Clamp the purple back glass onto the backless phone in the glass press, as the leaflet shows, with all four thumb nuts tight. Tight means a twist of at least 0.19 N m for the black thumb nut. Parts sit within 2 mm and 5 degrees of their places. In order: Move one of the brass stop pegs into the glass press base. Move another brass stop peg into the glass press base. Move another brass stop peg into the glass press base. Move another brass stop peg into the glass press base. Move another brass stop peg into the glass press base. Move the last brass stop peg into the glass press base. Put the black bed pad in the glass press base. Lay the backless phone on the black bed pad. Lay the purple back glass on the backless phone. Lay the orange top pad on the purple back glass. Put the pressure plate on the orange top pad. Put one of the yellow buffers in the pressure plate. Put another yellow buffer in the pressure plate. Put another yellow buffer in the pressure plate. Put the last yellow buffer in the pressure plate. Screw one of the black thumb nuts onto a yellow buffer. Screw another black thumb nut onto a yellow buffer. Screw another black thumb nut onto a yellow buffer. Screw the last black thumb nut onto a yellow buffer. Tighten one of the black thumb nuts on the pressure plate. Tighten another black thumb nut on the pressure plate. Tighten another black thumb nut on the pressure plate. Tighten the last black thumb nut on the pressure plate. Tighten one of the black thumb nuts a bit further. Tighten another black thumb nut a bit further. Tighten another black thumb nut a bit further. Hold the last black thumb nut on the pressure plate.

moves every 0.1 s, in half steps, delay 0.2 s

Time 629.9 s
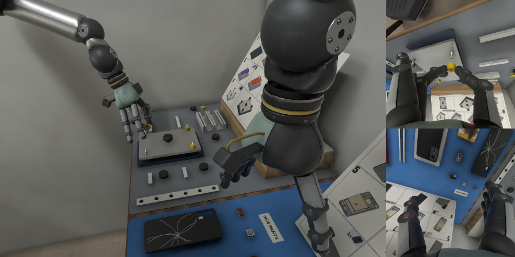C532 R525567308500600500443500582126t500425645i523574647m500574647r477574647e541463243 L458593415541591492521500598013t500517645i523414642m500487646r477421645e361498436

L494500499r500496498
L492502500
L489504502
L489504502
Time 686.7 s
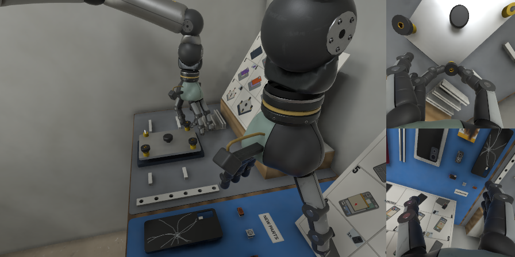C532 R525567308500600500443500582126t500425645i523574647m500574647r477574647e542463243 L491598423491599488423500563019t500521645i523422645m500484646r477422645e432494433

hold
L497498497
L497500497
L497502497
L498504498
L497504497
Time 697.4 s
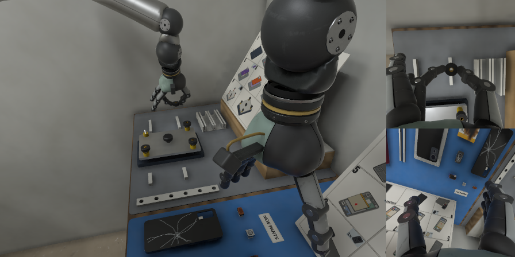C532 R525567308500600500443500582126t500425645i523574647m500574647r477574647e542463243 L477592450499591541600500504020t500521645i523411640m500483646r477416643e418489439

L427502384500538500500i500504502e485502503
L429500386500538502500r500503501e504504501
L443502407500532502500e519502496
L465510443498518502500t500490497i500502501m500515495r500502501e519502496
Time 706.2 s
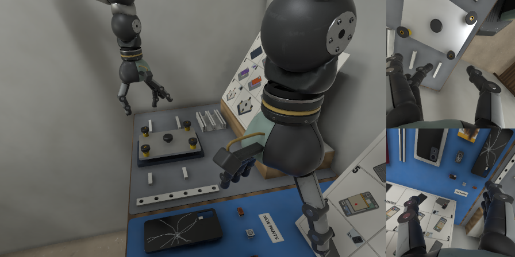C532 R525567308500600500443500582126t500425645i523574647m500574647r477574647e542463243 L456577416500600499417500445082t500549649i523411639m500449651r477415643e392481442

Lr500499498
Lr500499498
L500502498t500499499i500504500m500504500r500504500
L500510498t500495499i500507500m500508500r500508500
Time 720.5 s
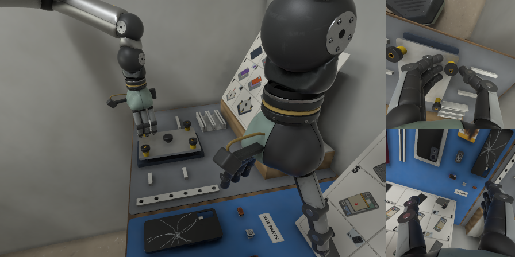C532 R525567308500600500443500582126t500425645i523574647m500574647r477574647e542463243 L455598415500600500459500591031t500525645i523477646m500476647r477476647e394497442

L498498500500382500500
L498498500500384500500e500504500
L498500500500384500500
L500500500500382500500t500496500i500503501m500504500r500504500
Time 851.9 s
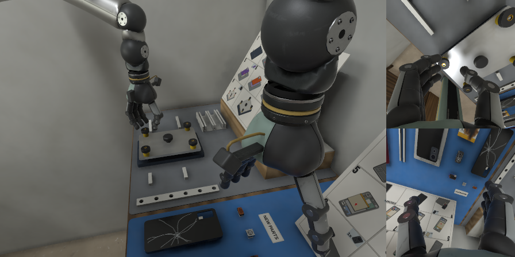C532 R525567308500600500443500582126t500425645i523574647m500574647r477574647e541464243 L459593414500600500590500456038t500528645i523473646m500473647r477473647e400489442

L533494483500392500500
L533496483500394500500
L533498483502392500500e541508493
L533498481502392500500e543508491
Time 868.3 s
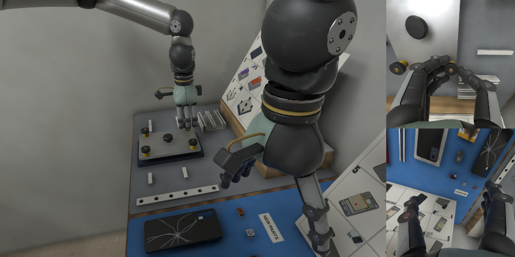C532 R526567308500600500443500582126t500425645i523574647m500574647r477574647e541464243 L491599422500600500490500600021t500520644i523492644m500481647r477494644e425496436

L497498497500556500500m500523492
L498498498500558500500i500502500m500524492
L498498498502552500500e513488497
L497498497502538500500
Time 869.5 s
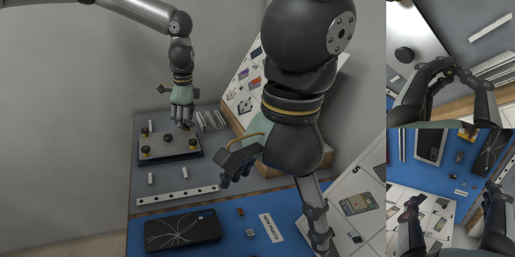C532 R525567308500600500443500582126t500425645i523574647m500574647r477574647e541464243 L490599423500600500544500590018t500517643i523501641m500481649r477502642e426494436

L505496489498582500500
L503496488500586500500i500500501m500527489r500497502
L501496488500586498500
L497496493500578498500t500482492m500526489r500499500
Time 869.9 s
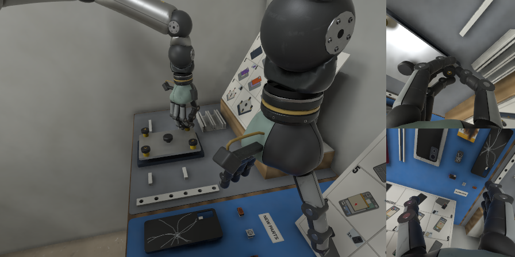C532 R525567308500600500443500582126t500425645i523574647m500574647r477574647e541464243 L490599424500600500571500571018t500517643i523501641m500481649r477505640e426492436

L497496497500548500500
hold
Lt500481492i500502499m500528488
hold
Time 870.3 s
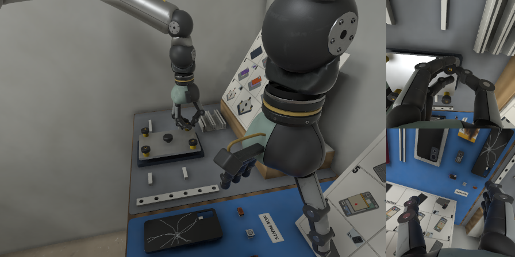C532 R526567308500600500443500582126t500425645i523574647m500574647r477574647e541464242 L491599422500600499598500518019t500518643i523501642m500481649r477503641e428489435

L498498500500500500500
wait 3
Lt500485494m500522491
Lt500494498i500501500m500509497
Lt500501500i500499500m500499500
Lr500499500
Lt500501500i500499500r500498500
Li500498500m500500499
Lt500502499i500496500m500498499r500496500
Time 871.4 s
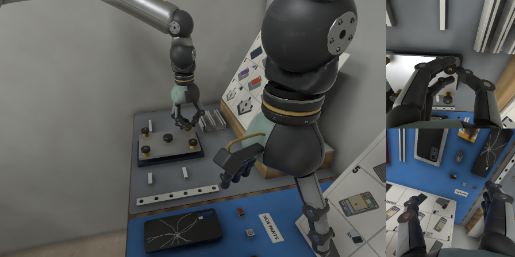C532 R525567308500600500443500582126t500425645i523574647m500574647r477574647e541464243 L491599422500600499599500517023t500520644i523500642m500479649r477502641e428489435

Lt500507500i500487502m500494499r500489502
Lt500513500i500477503m500492498r500480504
Lt500514501i500475504m500494499r500478505
Lt500508501i500481503m500498499r500481504
Lt500502501i500491502r500488502
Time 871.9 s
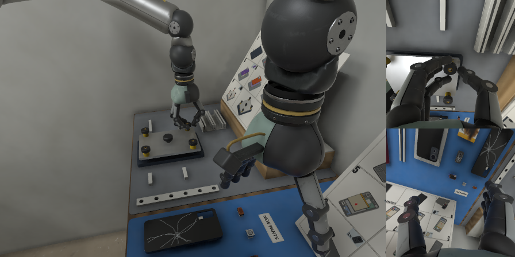C532 R525567308500600500443500582126t500425645i523574647m500574647r477574647e541464243 L491599422500600499599500517032t500525644i523490643m500474648r477493643e428489435

L498498500
L498494502t500497501
L496486501t500497500r500498500
L496478501t500497500m500501500
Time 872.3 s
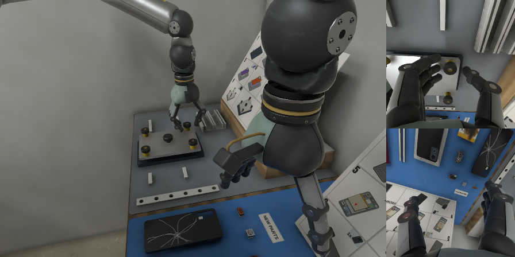C532 R525567308500600500443500582126t500425645i523574647m500574647r477574647e541464243 L491599422500600499599500517042t500532645i523473646m500472647r477475646e428489435

L496472499t500501500i500498500m500498500r500497500
L483458492t500505500i500494500m500495500r500494500
L467440482t500508500i500491500m500491500r500491500
L451418473t500511500i500489500m500489500r500489500
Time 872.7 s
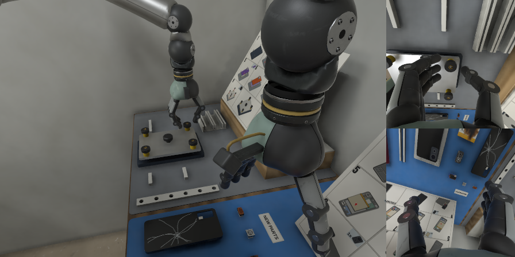C532 R525567308500600500443500582126t500425645i523574647m500574647r477574647e541464243 L490595422500600499599500517039t500530645i523473646m500472647r477473646e426487436

L442406467t500512500i500488500m500488500r500488500
L437398461t500513500i500488500m500488500r500487500e446434502
L437400461t500513500i500488500m500488500r500487500e448426497
L447418470t500513500i500488500m500488500r500488500e459436491
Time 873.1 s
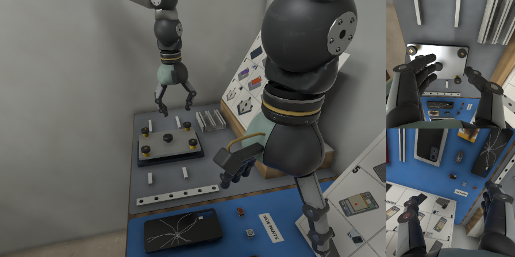C532 R525567308500600500443500582126t500425645i523574647m500574647r477574647e541464243 L481579417501600499599499517059t500539645i523462646m500462647r477462646e416479438

L460440479t500513500i500488500m500488500r500488500e470448489
L476468489t500510500i500491500m500491500r500491500e485472493
Li500494500e498494498
hold
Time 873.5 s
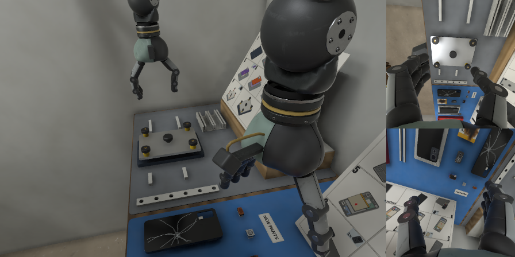C532 R525567308500600500443500582126t500425645i523574647m500574647r477574647e541465243 L470561411501600499599499517087t500553645i523448647m500448647r477448647e405465437

hold
L498498498
hold
hold
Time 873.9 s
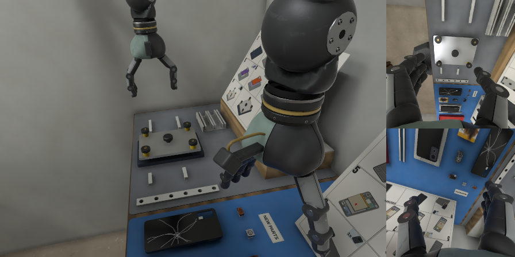C532 R526567308500600500443500582126t500425645i523574647m500574647r477574647e541465243 L469560411500600499599500517098t500558645i523442647m500443647r477442647e404464437

hold
hold
hold
hold
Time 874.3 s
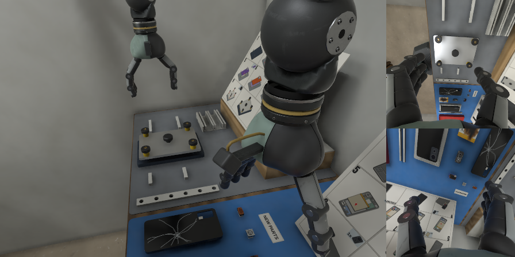C532 R525567308500600500443500582126t500425645i523574647m500574647r477574647e541465243 L469560410500600499599500517098t500559645i523442647m500443647r477442647e404464437

hold
hold
hold
hold
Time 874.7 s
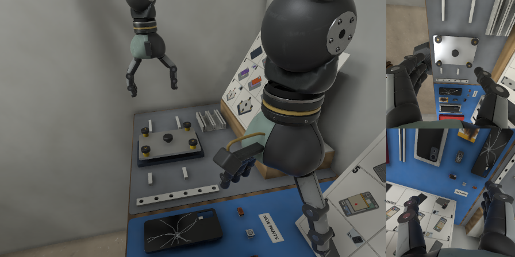C532 R525567308500600500443500582126t500425645i523574647m500574647r477574647e541465243 L469560410500600499599500517098t500559645i523442647m500443647r477442647e404464437

done
